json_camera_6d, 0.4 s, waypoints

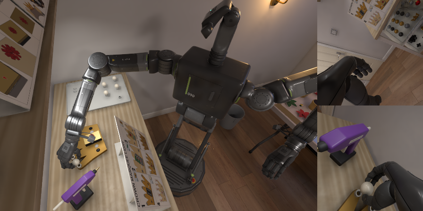R -417 281 797, -5 66 75, -46 65 -60, 26, tips 14 25 125, 24 67 126, 6 66 125, -10 43 56, -22 42 51. L 527 306 745, 0 92 38, 93 -14 33, 60, tips 15 -9 124, 21 -84 125, 4 -84 125, -12 -85 122, -27 -84 111. Base. Camera 896, 5 -65 -75
{"right": {"position": [-0.417, 0.281, 0.797], "rotation": [0.886, 0.378, -0.269, -0.461, 0.653, -0.601], "gripper": 0.026, "thumb": [0.014, 0.025, 0.125], "index": [0.024, 0.067, 0.126], "middle": [0.006, 0.066, 0.125], "ring": [-0.010, 0.043, 0.056], "little": [-0.022, 0.042, 0.051]}, "left": {"position": [0.527, 0.306, 0.745], "rotation": [-0.359, -0.360, 0.861, 0.933, -0.135, 0.332], "gripper": 0.060, "thumb": [0.015, -0.009, 0.124], "index": [0.021, -0.084, 0.125], "middle": [0.004, -0.084, 0.125], "ring": [-0.012, -0.085, 0.122], "little": [-0.027, -0.084, 0.111]}, "base": [0.000, 0.000, 0.000]}

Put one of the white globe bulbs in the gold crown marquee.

{"right": {"position": [-0.418, 0.284, 0.807], "rotation": [0.886, 0.379, -0.268, -0.461, 0.653, -0.600], "gripper": 0.012, "thumb": [0.017, 0.045, 0.120], "index": [0.023, 0.056, 0.123], "middle": [0.006, 0.058, 0.122], "ring": [-0.010, 0.043, 0.056], "little": [-0.021, 0.041, 0.052]}, "left": {"position": [0.527, 0.305, 0.745], "rotation": [-0.359, -0.361, 0.861, 0.933, -0.135, 0.332], "gripper": 0.060, "thumb": [0.015, -0.009, 0.124], "index": [0.021, -0.084, 0.126], "middle": [0.004, -0.084, 0.125], "ring": [-0.012, -0.086, 0.122], "little": [-0.028, -0.087, 0.109]}, "base": [0.000, 0.000, 0.000]}
